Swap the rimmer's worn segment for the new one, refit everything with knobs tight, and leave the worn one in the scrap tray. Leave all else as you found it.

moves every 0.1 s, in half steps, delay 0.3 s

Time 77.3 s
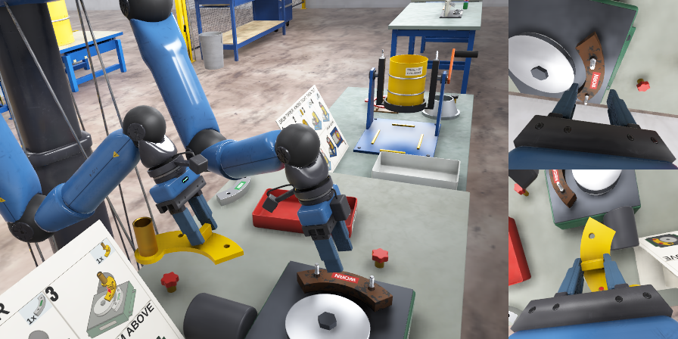C527 R473623425537591483457500410038e386615439 L535632414530594486544500590054e471604482

hold
R498498499 L504514500
L510530495498498499500
L512544496
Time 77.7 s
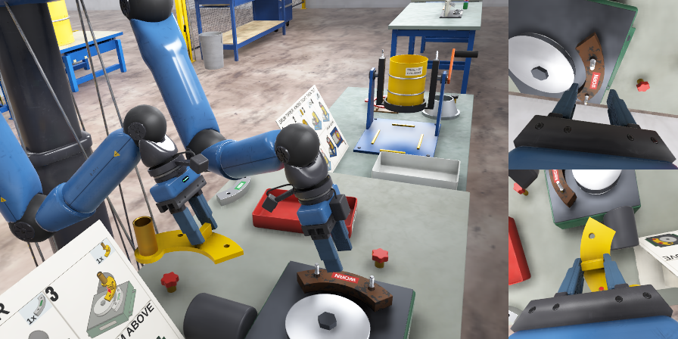C527 R473623426536591483457500410038e386615439 L535632414530594486543500590054e471604482

L510552495
L505546498
L500532500
L498516499
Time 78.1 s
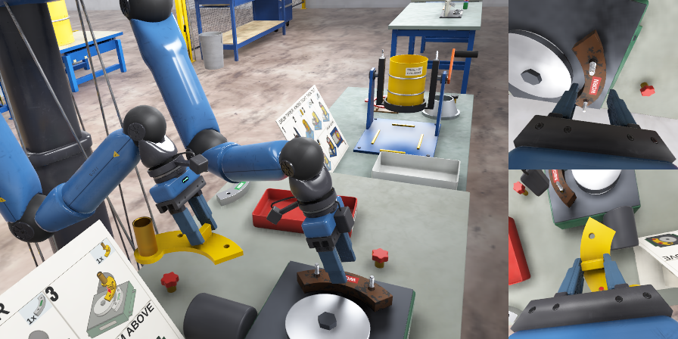C527 R473623425537591483457500410038e386615439 L537640414531594485543500590054e471604483

L498504499
L500498500
L500498500500500500460
L500500500500500500460
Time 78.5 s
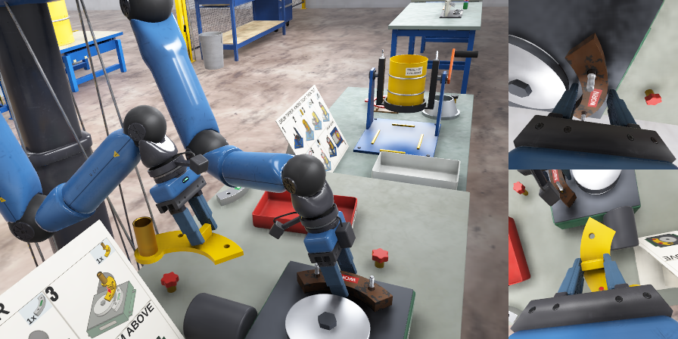C527 R473623425537591483457500410038e386615439 L538646413531594485543500590054e471604483

L500498500500500500460
L499498502500500500460
L499498502500500500490
L499498502500500500490
L499498502500500500490
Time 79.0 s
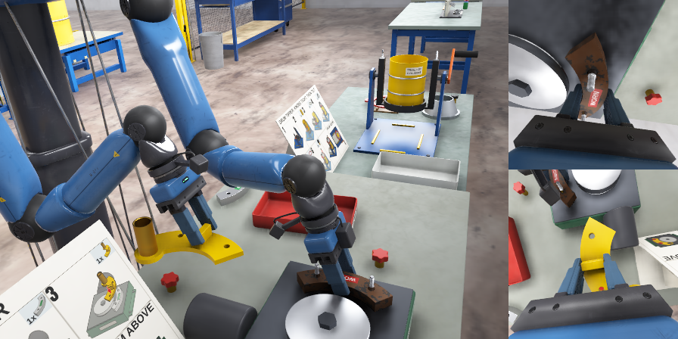C527 R473623425537591483457500410038e386615439 L538647413531594485543500590041e471604483

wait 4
L499486502
L499470502
L497446501
L497430501
L497426501
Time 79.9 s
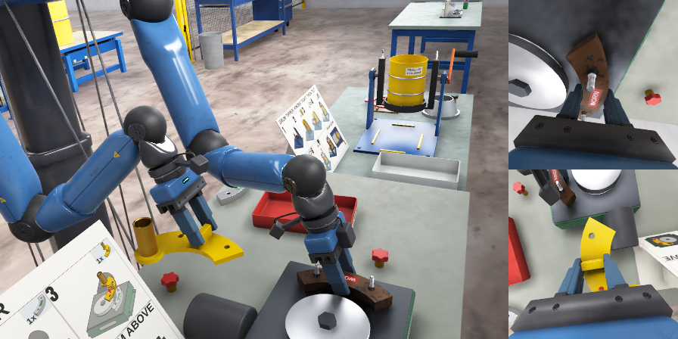C527 R473623425536592483457500410038e386615439 L538646413530594486542500591040e471604483

L499428502
L498434499
L498452499
L498472499
